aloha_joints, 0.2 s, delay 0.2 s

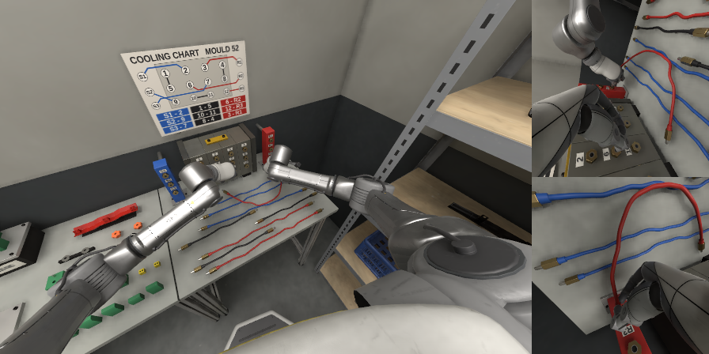R joints 40 39 -53 83 25 -57 -78, 783 -298 82, 81 -44 -38, -6 58 -81, 0, tips 18 41 123, 19 62 124, 7 49 67, -11 47 60. L joints 41 22 -54 99 20 -56 -20, 694 -25 147, 63 12 -77, -19 98 0, 0, tips 19 -45 121, 20 -55 122, 7 -49 68, -12 -47 60. Torso joints 872. Base. Camera 133 -27 711, 65 -22 -73, -32 -95 0
[0.724, 0.382, -0.936, 1.723, 0.348, -0.974, -0.348, 0.00, 0.019, -0.045, 0.121, 0.020, -0.055, 0.122, 0.007, -0.049, 0.068, -0.012, -0.047, 0.060, 0.704, 0.675, -0.931, 1.453, 0.433, -1.003, -1.360, 0.00, 0.018, 0.041, 0.123, 0.019, 0.062, 0.124, 0.007, 0.049, 0.067, -0.011, 0.047, 0.060, 0.872, 0.000, 0.000, 0.000]

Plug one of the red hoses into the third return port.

[0.724, 0.382, -0.936, 1.723, 0.348, -0.974, -0.348, 0.00, 0.021, -0.066, 0.111, 0.024, -0.035, 0.109, 0.007, -0.049, 0.068, -0.012, -0.047, 0.060, 0.709, 0.669, -0.933, 1.442, 0.435, -1.000, -1.363, 0.00, 0.019, 0.053, 0.118, 0.021, 0.049, 0.118, 0.007, 0.049, 0.067, -0.011, 0.046, 0.060, 0.872, 0.000, 0.000, 0.000]
